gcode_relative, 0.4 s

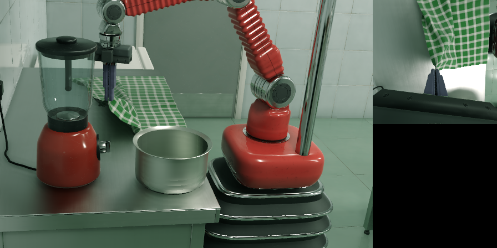R 610 125 128, 0 0 -100, -96 28 0, 3. Camera 690 1697 693, -19 -90 -38, -98 18 7

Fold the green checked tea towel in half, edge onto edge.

G91 G1 X71.0 Y13.2 Z17.5 A-0.1 B0.2 C4.7 S5.8
